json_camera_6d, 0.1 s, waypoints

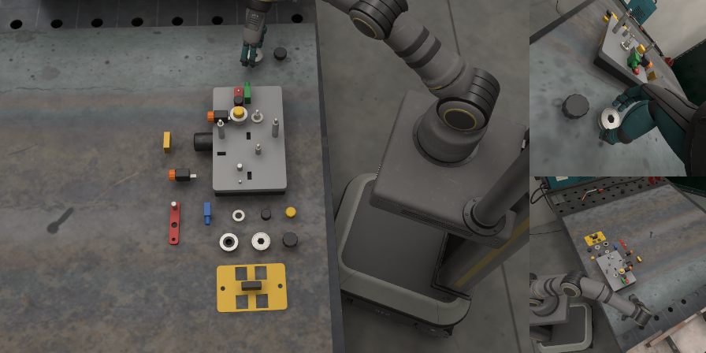R -24 -293 1448, -1 42 91, -39 83 -39, 46, tips 13 10 105, 21 68 106, 5 68 106. Base. Camera 1215, 1 -42 -91
{"arm": {"position": [-0.024, -0.293, 1.448], "rotation": [0.920, 0.359, -0.157, -0.392, 0.833, -0.389], "gripper": 0.046, "thumb": [0.013, 0.010, 0.105], "index": [0.021, 0.068, 0.106], "middle": [0.005, 0.068, 0.106]}, "base": [0.000, 0.000, 0.000]}

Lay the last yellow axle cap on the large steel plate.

{"arm": {"position": [-0.032, -0.273, 1.379], "rotation": [0.955, 0.271, -0.122, -0.297, 0.862, -0.411], "gripper": 0.048, "thumb": [0.013, 0.010, 0.105], "index": [0.021, 0.070, 0.106], "middle": [0.005, 0.069, 0.106]}, "base": [0.001, 0.000, 0.000]}
